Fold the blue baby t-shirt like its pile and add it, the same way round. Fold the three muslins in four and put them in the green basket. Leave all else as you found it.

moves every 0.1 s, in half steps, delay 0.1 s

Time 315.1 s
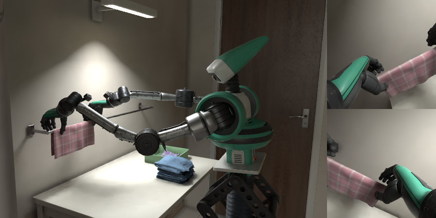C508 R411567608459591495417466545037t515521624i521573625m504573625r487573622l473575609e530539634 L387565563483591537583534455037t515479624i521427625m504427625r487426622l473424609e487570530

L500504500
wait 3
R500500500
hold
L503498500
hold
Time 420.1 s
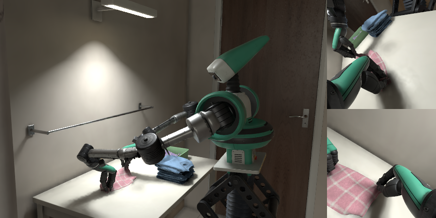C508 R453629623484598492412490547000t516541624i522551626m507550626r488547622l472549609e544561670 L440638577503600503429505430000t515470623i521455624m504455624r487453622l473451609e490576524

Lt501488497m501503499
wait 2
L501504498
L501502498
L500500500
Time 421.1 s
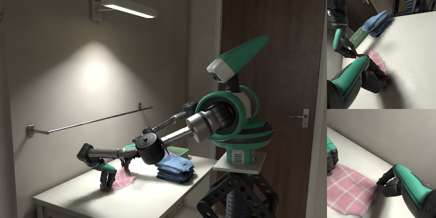C508 R453629623484598492412490547000t516541624i522551626m507550626r488547622l472549609e544561670 L440637577504600503429505430000t515470623i521456623m504455625r487453622l473451609e490575524

L500484500
L499482502500498500500
L496478502500496500500
L494474500501494498500
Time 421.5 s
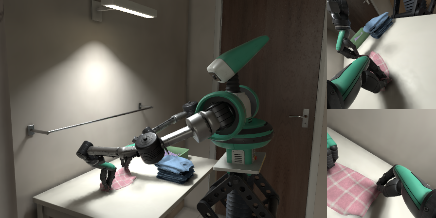C508 R453629623484598492412490547000t516541624i522551626m507550626r488547622l472549609e544561670 L440634577504600503430505429000t515470623i521456623m504455625r487453622l473451609e490574523

L494470500501494498500
L494470500501494498500
L497480500
L500492500500498500500
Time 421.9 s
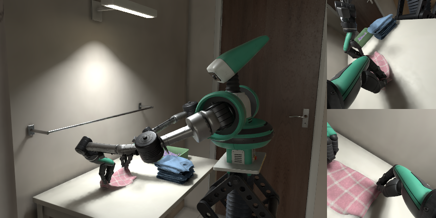C508 R453629623484598492412490547000t516541624i522551626m507550626r488547622l472549609e544561670 L439628577504600504432506427000t515470623i521456623m504455625r487453622l473451609e489573521

hold
hold
R500490500 L498492499500498500500
R498482499 L496482499500496500500
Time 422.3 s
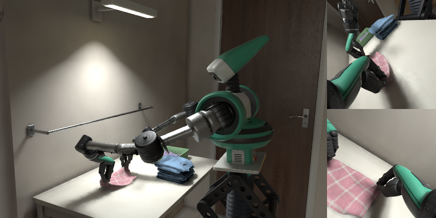C508 R453629623484598492412490547000t516541624i522551626m507550626r488547622l472549609e544561670 L438627577504600504433506426000t515470623i521456623m504455625r487453622l473451609e489573521

R498474499 L493474499502494501500
R498470499 L493470499502494501500
R498466499 L491466498500494500500
R497464497 L491462498500494500500
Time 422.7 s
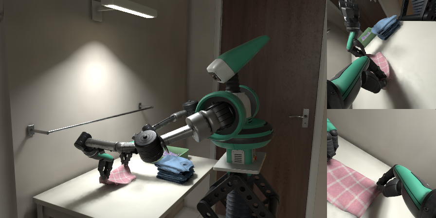C508 R452624622484598492412490547000t516541624i522551626m507550626r488547622l472549609e543558671 L437622577504600505436506423000t515470623i521456623m504454625r487453622l473451609e489571519

R497460497502500501500 L490458499503492500500
R495456496e496476502 L489456498503492500500
R494454495e494472500 L487454497500492500500
R494452495 L487452497500490500500
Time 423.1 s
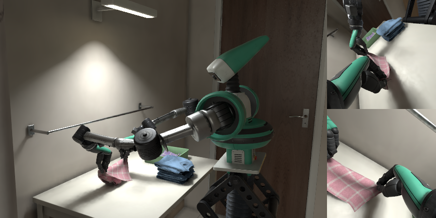C508 R451616622483598492412489547000t516541624i522551626m507550626r488547622l472549609e543555671 L435614576503600506440507421000t515470623i521456623m504454625r487453622l473451609e488569518

R494450495502500501500 L486452495502490501500
R494450495 L484450497502490501500
R494450495 L483450496502490501500
R492452493500500503500 L483452496502490501500t502487497
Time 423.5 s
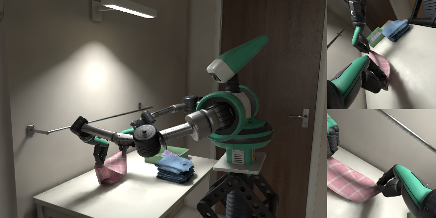C508 R450605621482598493413488547000t516541624i522551626m507550626r488547622l472549609e542550671 L432603576502600507446507416000t515470623i521456623m504454625r487453622l473451609e487564516

R492452493 L484452494502492501500
R492452491e495474493 L484452494502492501500
R492454491 L483454496502492501500
R492456493502500501500 L483456496502492501500
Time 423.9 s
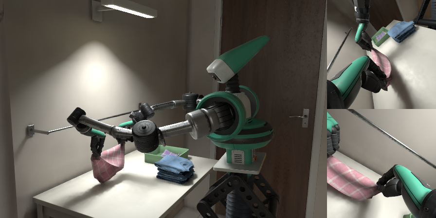C508 R448595619481598493413487547000t516541624i522551626m507550626r488547622l472549609e541545670 L428593575501600508451508413000t515470624i521456623m504454625r487453622l473451609e486559517

R492460493 L486462495500492500500
R492462493 L486462495500492500500
R494466492502500501500 L487466497500494503500
R494470492 L487470497500496503500
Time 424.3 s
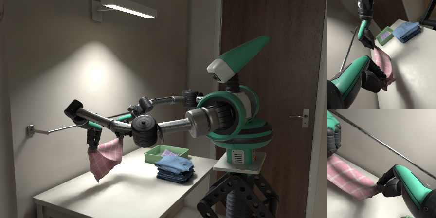C508 R446588618481598493413486547000t516541624i522551626m507550626r488547622l472549609e540543668 L425586574500600509456508411000t515470624i521456623m504454625r487453622l473451609e485556518

R495474493 L488474495502496501500
R495478496 L493480496500496500500
R497486497 L496488499
R498494499499500502500
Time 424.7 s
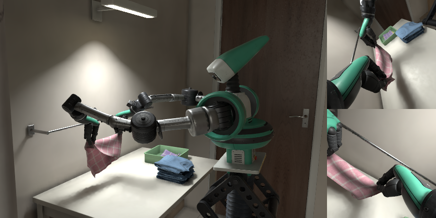C508 R445582617480598494413485547000t516541624i522551626m507550626r488547622l472549609e539541667 L422581573499600509458508409000t515470624i521456623m504454625r487453622l473451609e484553519

hold
R502500501
hold
hold
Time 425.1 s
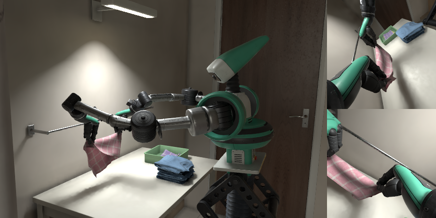C508 R445582617480598494413485547000t516541624i522551626m507550626r488547622l472549609e539540667 L422580573499600509459508409000t515470624i521456623m504454625r487453622l473451609e484553519

hold
hold
hold
hold
hold
